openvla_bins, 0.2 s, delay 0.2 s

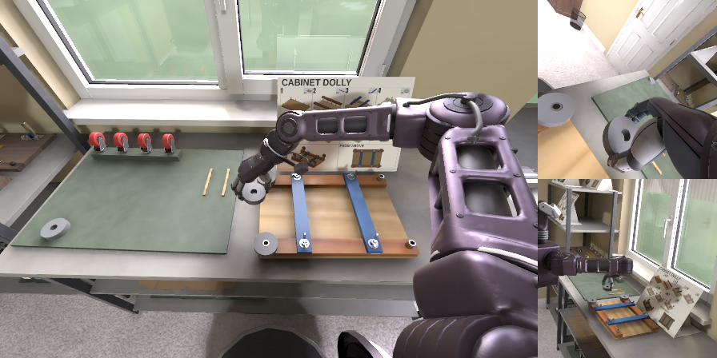R -38 35 557, 0 66 75, -97 19 -17, 52, tips 13 7 105, 20 72 105, 5 71 105, -8 35 47, -18 35 43. Base. Head -15 49. Camera 559, 0 -66 -76

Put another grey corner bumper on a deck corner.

128 128 128 128 128 128 118 128 128 128 128 128 128 128 128 128 128 128 128 128 128 128 117 97 104 128 128
